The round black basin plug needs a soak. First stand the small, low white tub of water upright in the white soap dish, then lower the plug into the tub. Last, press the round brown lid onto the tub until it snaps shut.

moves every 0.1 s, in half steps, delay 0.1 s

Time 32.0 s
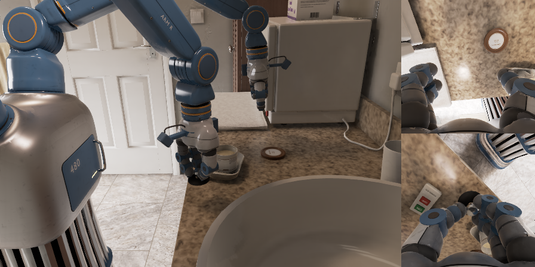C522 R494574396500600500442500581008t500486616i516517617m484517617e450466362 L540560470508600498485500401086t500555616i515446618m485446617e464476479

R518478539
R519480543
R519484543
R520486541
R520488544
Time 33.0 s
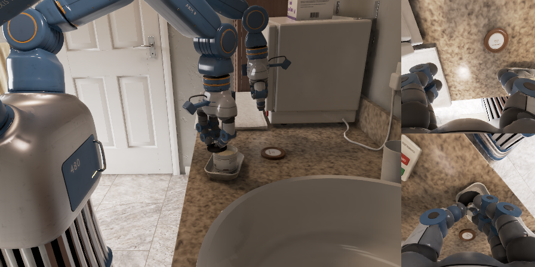C522 R506567419500600500442500581008t500486616i516517617m484517617e456472378 L540560470509600498485500401086t500555616i515446618m485446617e464476479

R512506533
R511508528
R511510523
R508510520
R505508514
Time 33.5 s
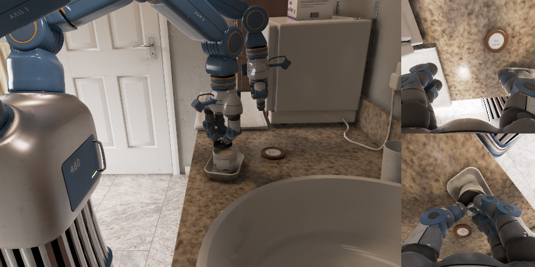C522 R510570427500600500442500581008t500486616i516517617m484517617e458477384 L540560470509600498485500401086t500555616i515446618m485446617e464476479

R503508509
R503506506
R500504503
hold
R500500500
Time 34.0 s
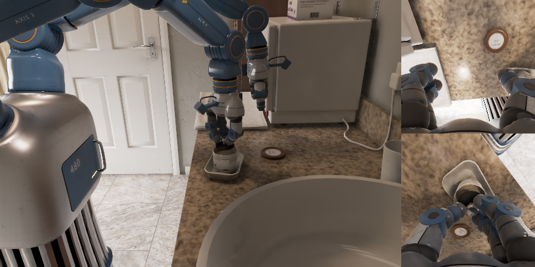C522 R511572429500600500442500581008t500486616i516517617m484517617e459479386 L540560470508600498485500401086t500555616i515446618m485446617e464476479

hold
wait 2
R497500500
R497502500
R500504500
R500504500
